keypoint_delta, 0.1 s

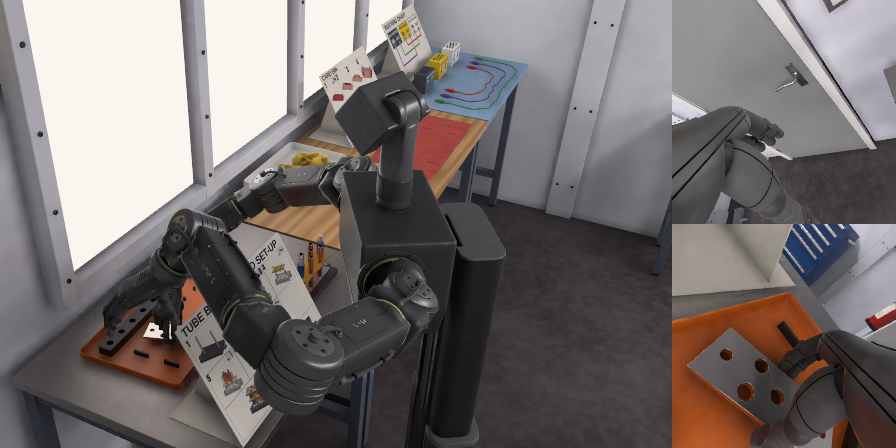R -353 1194 1368, 1 100 0, -8 0 -100, 59, tips 12 3 105, 20 74 106, 5 75 105, -8 34 55, -18 33 50. L -285 774 909, 0 100 0, 99 0 12, 81, tips 13 10 103, 18 -89 104, 3 -90 105, -11 -90 102, -24 -88 86. Base. Camera 2071, 2 53 85, 100 -4 0

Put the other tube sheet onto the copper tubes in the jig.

R500501500499500496500500505t500500499i500502500m500501500r500500501l501500499 L500500500 B500500500
